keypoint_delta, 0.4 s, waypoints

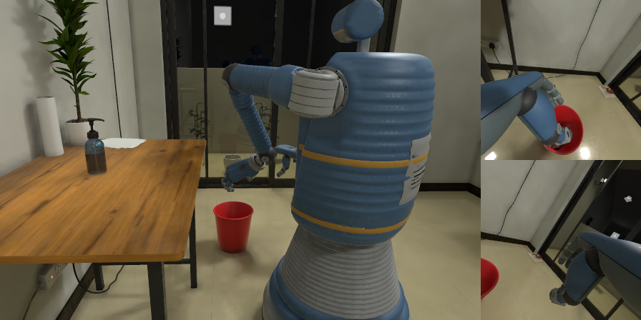R 222 636 1858, -33 86 38, -56 -51 66, 80, tips 26 22 198, 37 127 200, 7 128 200, -22 129 194. L 10 635 1631, 8 73 68, 98 -18 8, 79, tips 26 -23 198, 37 -127 200, 7 -127 200, -22 -128 194. Camera 1100, 1 30 95, 100 -2 0

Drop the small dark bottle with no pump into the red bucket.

R500500500501501500501501501t500500500m499500500r500501499 L504491494507498498498501499t500500500i500500500m500500500r500501500
